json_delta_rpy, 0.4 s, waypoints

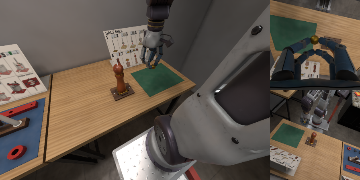R 613 -106 226, 0 -1 -100, -20 98 -1, 20, tips 19 -19 146, 18 17 146, -18 7 142, -18 -8 142. Camera 299 153 483, 57 -31 -76, -48 -88 0

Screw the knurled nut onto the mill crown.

{"arm": {"position": {"x": 60.5, "y": 114.1, "z": 35.7}, "rotation": {"roll": 0.7, "pitch": 0.2, "yaw": 0.0}, "grip": 0.04, "thumb": {"thumb_x": 0.0, "thumb_y": 8.3, "thumb_z": -2.7}, "index": {"index_x": 0.0, "index_y": -11.9, "index_z": -4.1}, "middle": {"middle_x": 0.0, "middle_y": -0.5, "middle_z": 0.1}, "ring": {"ring_x": 0.0, "ring_y": 0.6, "ring_z": -0.2}}}
